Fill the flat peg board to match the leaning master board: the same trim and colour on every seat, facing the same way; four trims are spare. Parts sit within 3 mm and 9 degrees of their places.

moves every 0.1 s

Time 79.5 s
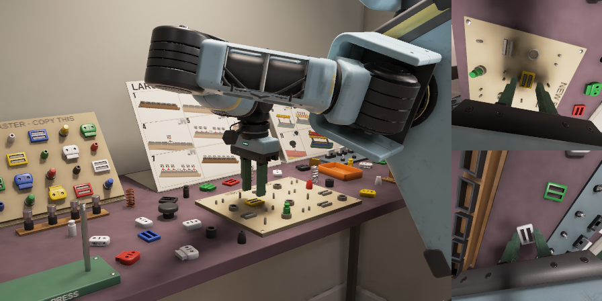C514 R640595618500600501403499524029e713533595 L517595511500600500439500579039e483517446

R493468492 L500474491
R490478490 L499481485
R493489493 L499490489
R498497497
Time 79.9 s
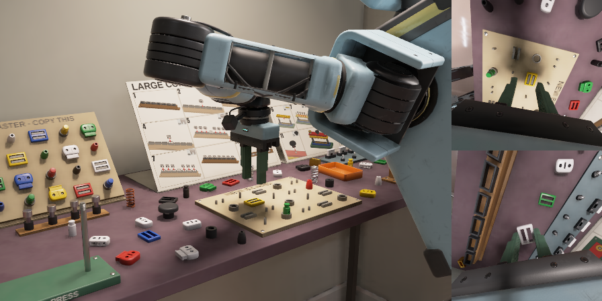C514 R637585614500600501403500524029e712533597 L517586507500600500439500579039e484513439

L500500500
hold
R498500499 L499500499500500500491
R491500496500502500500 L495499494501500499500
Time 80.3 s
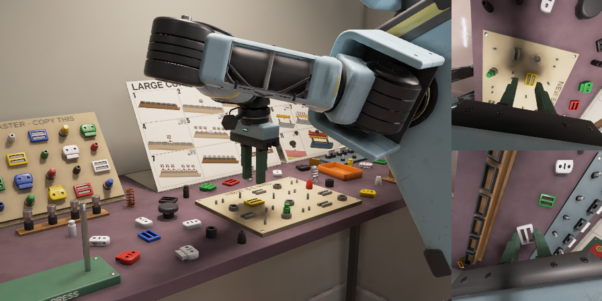C514 R636585614500600500403500525029e712533597 L516586506501600500439500579030e484513438

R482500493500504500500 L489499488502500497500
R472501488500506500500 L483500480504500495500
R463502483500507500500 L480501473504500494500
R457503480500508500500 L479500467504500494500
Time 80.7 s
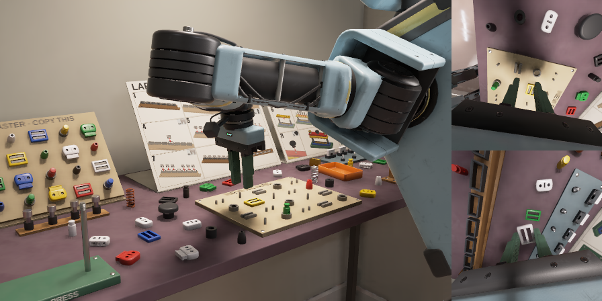C514 R622585608500600501406500534030e702532607 L509586496508599506439500579030e487518422

R454502479500508500500 L481500463505500494500
R453500478500508500500e445497535 L489500458505500494500
R453500477499508500500e442494530 L497499454504500494500
R454500476499508501500 L506501455504500494500
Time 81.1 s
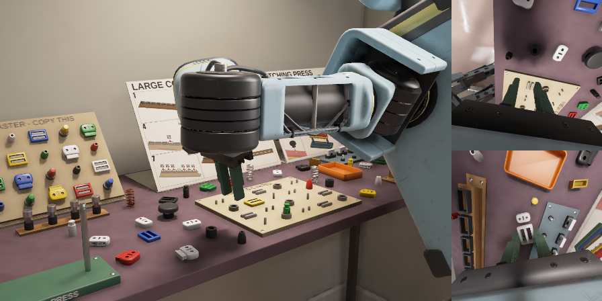C514 R604586599501600500410500544029e678530622 L505585480516598513439500579030e500528396

R455500474500508501500 L512504460504500495500
R459500470500508500500 L511509472503500496500
R463500467500508500500 L506513483501500496500e519509484
R467500463500508501500 L502511492500500498500
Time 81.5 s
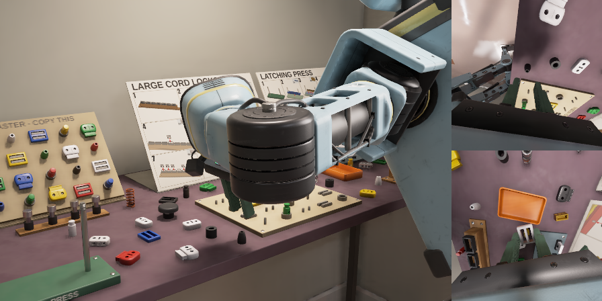C514 R584586584500600501417500556029e651529628 L509590467523596518439500579030e514538382

R469500460500508501500e442495498 L501507499
R472500457499507500500
R474500456499507500500
R478500454500508500500
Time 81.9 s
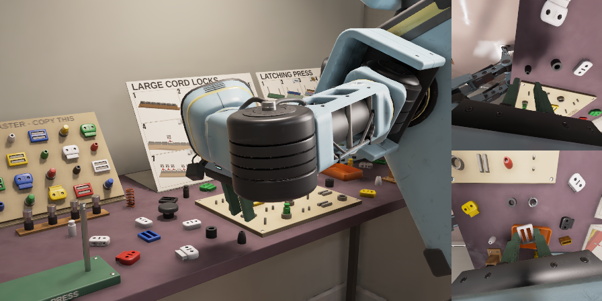C514 R572586564501600501424500565029e625528625 L510591467523596518439500579030e515537382

R481499452500508501500e446497481 L500500500
R484500450499508501500e448496476
R486501451499508500500
R485503452500508500500
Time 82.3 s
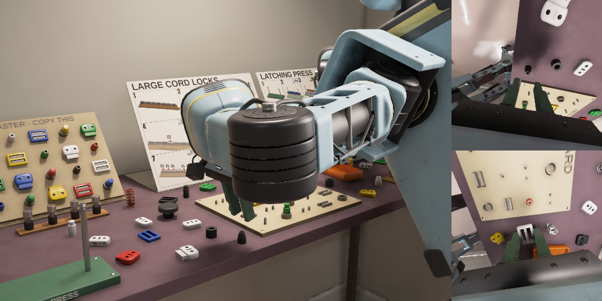C514 R566586543500600501432500574029e601527614 L510591467523596518439500579030e515538382

R486507454500508500500
R488513464499506500500
R491517476499505500500
R496515489
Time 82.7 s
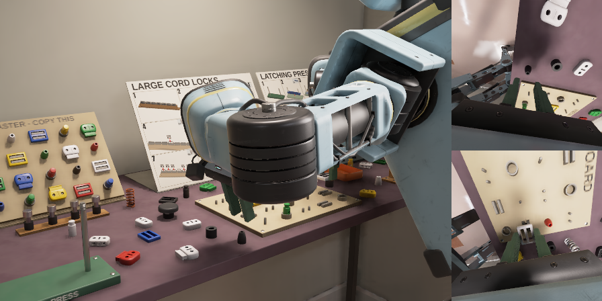C514 R561591529501600500439500579029e586531602 L510591467523596518439500579030e515538382

R499511499
R500507502
R500504501
R500502500
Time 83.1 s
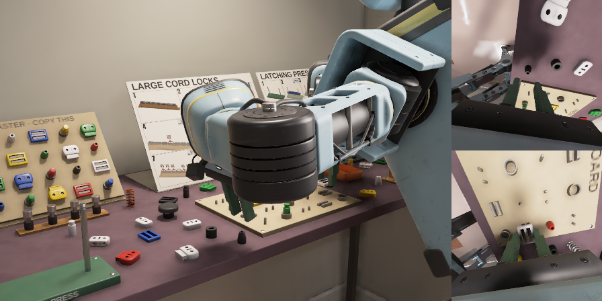C514 R561595529500600500439500580029e586533602 L510591467523596518439500579030e515538382

hold
hold
R501507501 L500513499
R501514502 L501525498
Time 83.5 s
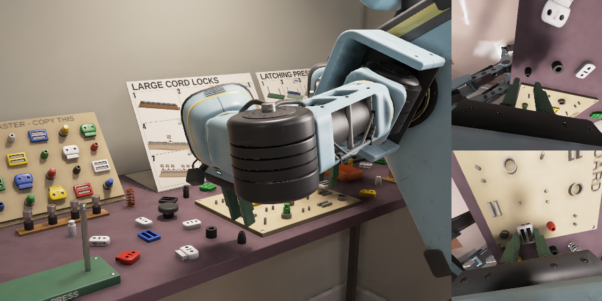C514 R561597529501600500439500579029e586534602 L510595466523596518439500579030e515538382

R500513501e500503500 L500525498
R500508501e500501500 L499518500
R500505501 L500511501
R500504500 L501507501
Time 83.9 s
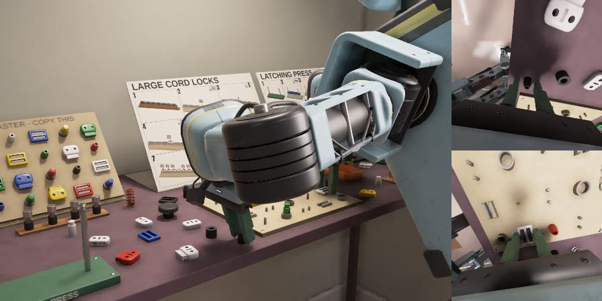C514 R561600529501600500439500579029e586535602 L510602466523596518439500579030e514538382

R500503500 L500505500
R500503500
L500501500
hold
hold
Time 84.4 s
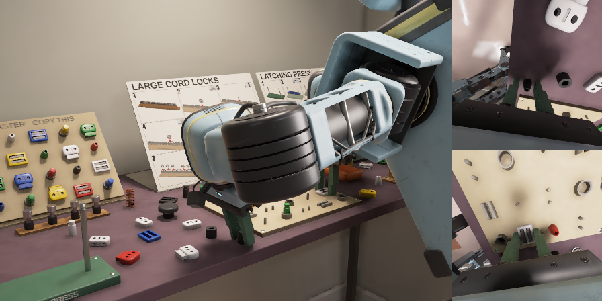C514 R561601529500600500439500579029e586536602 L510603466523596518439500579030e514538382

hold
R500502500500500500514 L500500500500500500479
R500502500500500500510
hold
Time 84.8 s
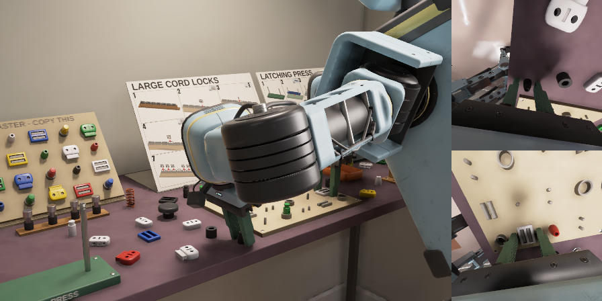C514 R561601529500600500439500579039e586536602 L510603466523596518439500579030e514538382

hold
hold
hold
hold
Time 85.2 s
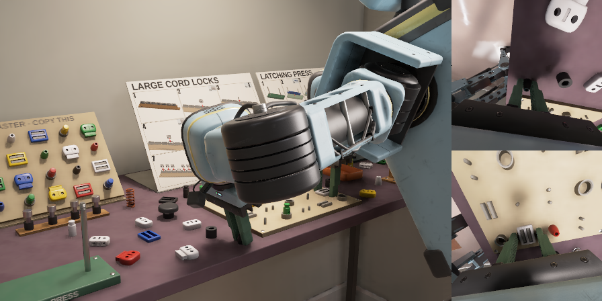C514 R561601529500600500439500579039e586536602 L510603466523596518439500579016e514538382

hold
R500496500 L500494500
R500488500 L500485499
R500478502 L501475500
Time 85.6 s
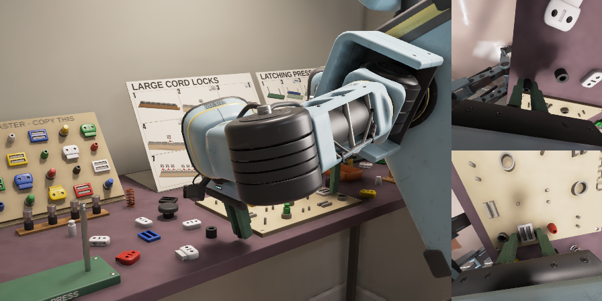C514 R561598529500600500439500579039e586535602 L510598466523596518439500579016e515539382

R501470503 L504466502
R503470507 L506465507
R506478513 L509473512
R506488514 L508484511
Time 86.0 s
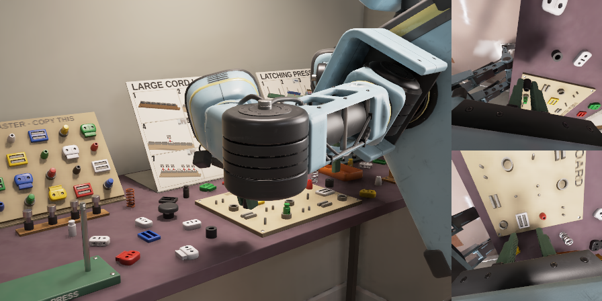C514 R563587533500600500439500580039e589528605 L513585470523596518439500579016e513537383

R503495507 L503493506
R501499501
hold
hold
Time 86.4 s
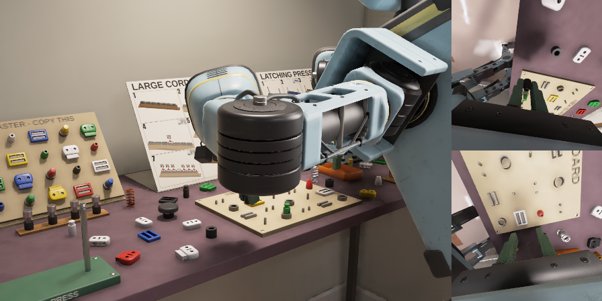C514 R563586534500600500439500579039e591528607 L513584470523596518439500579016e511536384

R504501507500500500489 L504500509500502500500
R509501516 L507500520500503500500
R515501529e529496521 L510500532500504500500
R519501538e540496526 L514500540500505500500
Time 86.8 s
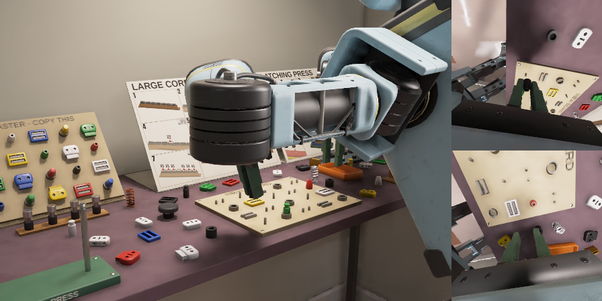C514 R567586541500600500439500579028e598527612 L516584479524596517442500582016e503530392

R521499542 L518499545500506500500e463474552
R522499543 L520499547501505500500e468478558
R522499544 L525501545501505500500e473481561
R523499545 L529502543501505500500e479483564
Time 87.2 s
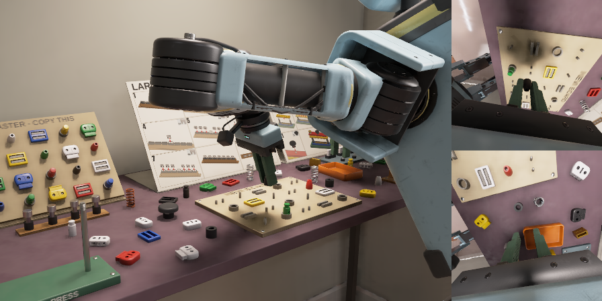C514 R578586563500600500439500579028e621527624 L526584501525596514450500587016e488520418

R523500545 L533502539501505500500e485487563
R523501545 L535502534500505499500
R522502544 L538502530501506499500
R521505541 L539504527501506500500
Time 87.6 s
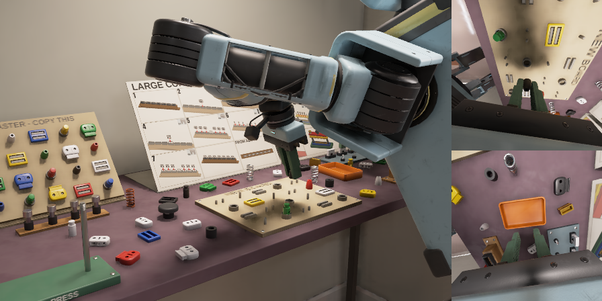C514 R587587583500600500439500579028e647529628 L542586516526596512458500591016e483514445

R516510531 L532512520500504500500e503501550
R511514520 L522519513500503500500e502511536
R505511509 L510518506
R501506503 L502512501
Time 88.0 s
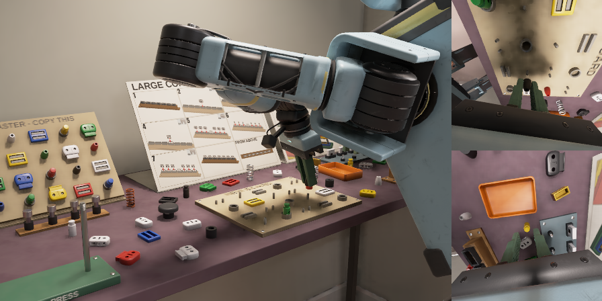C514 R591591590500600500439500579028e659531627 L550592521526596511462500592016e484516462

L500507500
L500504500
hold
L500500500
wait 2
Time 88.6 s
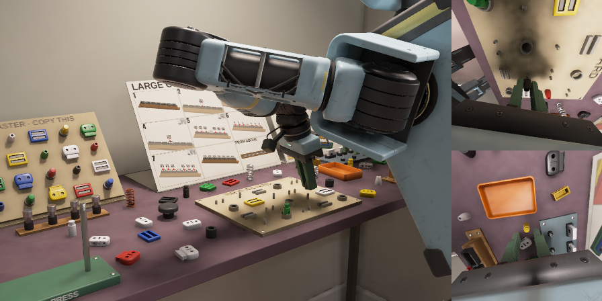C514 R591592591500600500439500579028e659532627 L550594521527596511461500592016e484517463

R499509499 L500502499
R499518499 L499504499
R500519499 L499505499
R501516500 L499506499
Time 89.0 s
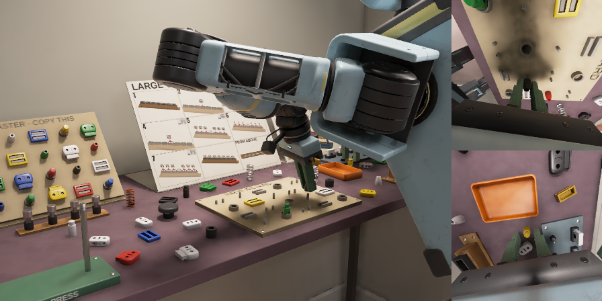C514 R591597590501600500439500579028e658534627 L550595521527596511462500592016e484518462

R501511500 L500508499
R501506500 L500509500
L500508500
L501507500
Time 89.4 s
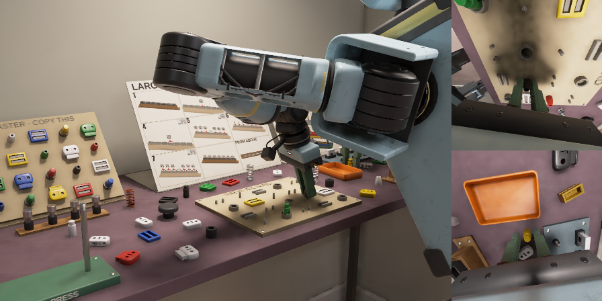C514 R591601590500600500439500579028e659536627 L550599520527596511462500592016e484520463

L501504500
hold
hold
hold
R500500500500500500480 L500500499500500500515
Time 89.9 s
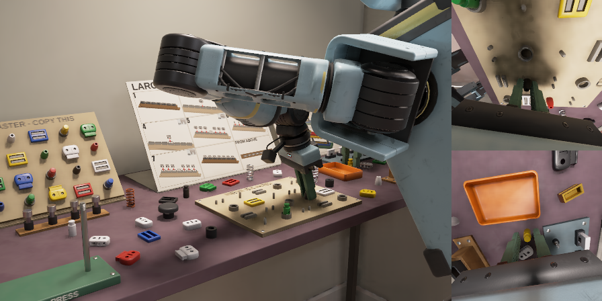C514 R591601590500600500439500579028e659536627 L550600520526596511462500592016e484520464

L500500499500500500510
hold
hold
R500498500 L500499501
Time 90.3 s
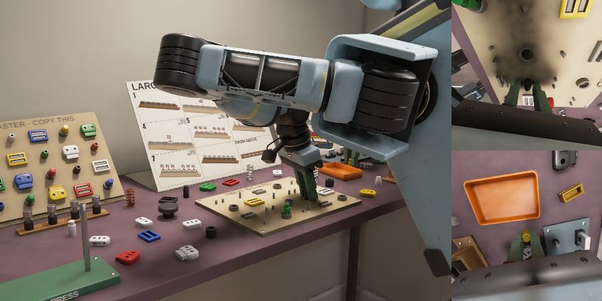C514 R591601590500600500439500579014e659536627 L550600520526596511462500592026e484520464

R499490500 L501492501
R499481500 L501483501
R499470499e500484500 L499474499e501487490
R497464498 L496470496e499486483
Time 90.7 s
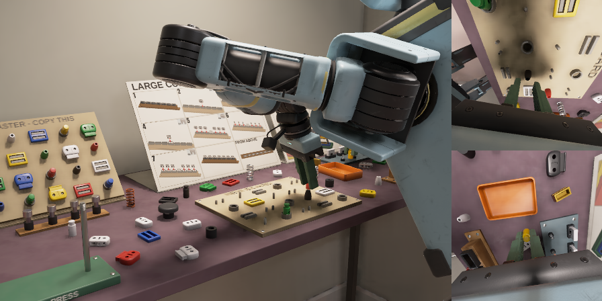C514 R591590590500600500439500580014e659532627 L550591520526596511461500592026e484516462

R493469494 L492474492
R490478491 L489482490
R492489494 L493491493
hold
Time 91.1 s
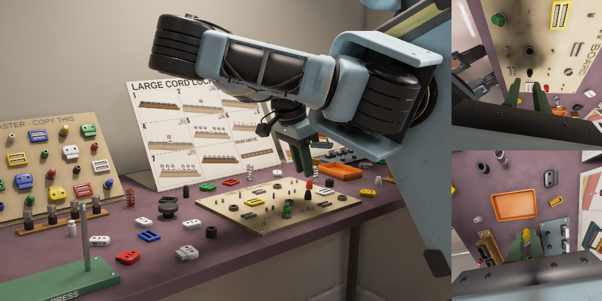C514 R588582587500600500439500579014e654527627 L547585517526596511461500592026e484512453

hold
hold
R494500494500496500500 L490501495500499500527
R486501487500492500500 L479501490500497500500
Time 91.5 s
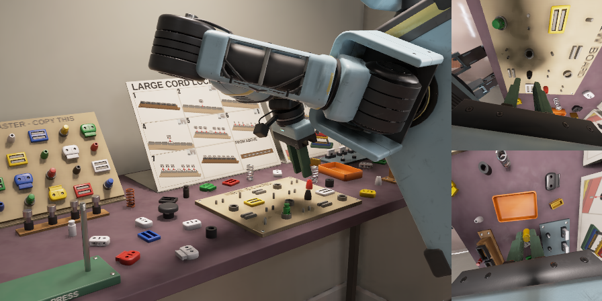C514 R586582586500600500436500577014e652527628 L544585515526596511460500592034e484512451

R477502480500490500500 L468499484500496499500e499508458
R471503474500488500500 L460498479500495500500e501512447
R466503470500486500500 L456499476500494500500e506513446
R463502468500486501500 L455500476500494500500e509513448
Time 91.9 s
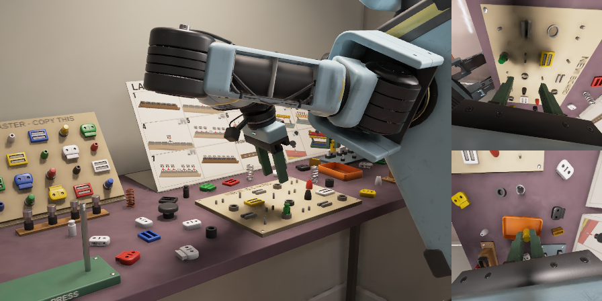C514 R573584574501600500423500563014e632527627 L526584506526596514453500588053e485517430

R463499467500487501500 L453500476500495500500
R463496468500486501500 L452500476500495500500
R463497469500486500500e451497480 L451501475499495500500
R462499469499486500500e455496478 L450500474499494501500
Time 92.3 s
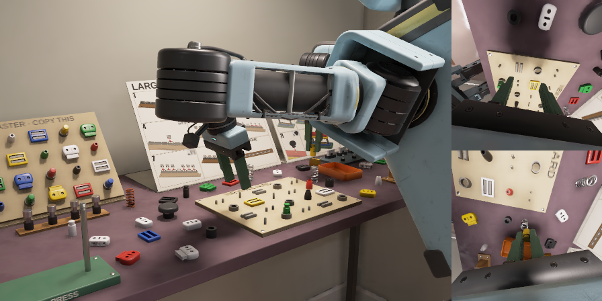C514 R559583561500600501412500548014e609526619 L508584496525595516447500585053e491523411

R463501470499486500500 L451500473500494501500
R463502471500487501500 L452501473500495501500
R463505471500487501500 L452503473499495500500
R464508472500487501500 L452502474500494500500
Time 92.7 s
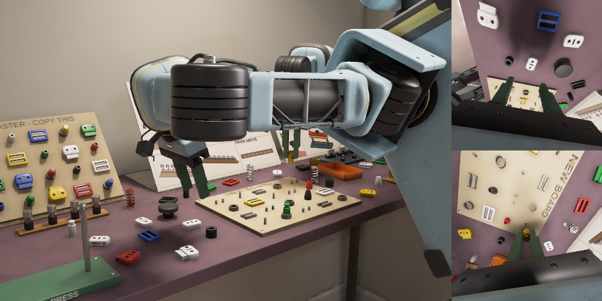C514 R540584546501600500403500526014e592527607 L484585482524595518439500579053e497526401

R472513478500489501500 L453504475500494500500
R482517486500491501500 L455506478499495501500
R491516494e494506494 L466510484499496501500
R498512499 L478513489500497501500
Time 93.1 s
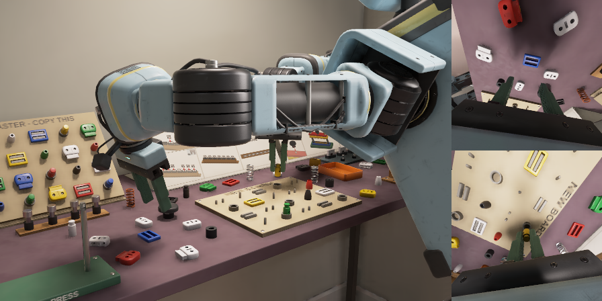C514 R533591541500600500401500516014e584531599 L467589473523595520434500575053e498528399

R500506501 L490511494
R501504501 L498506499
hold
hold
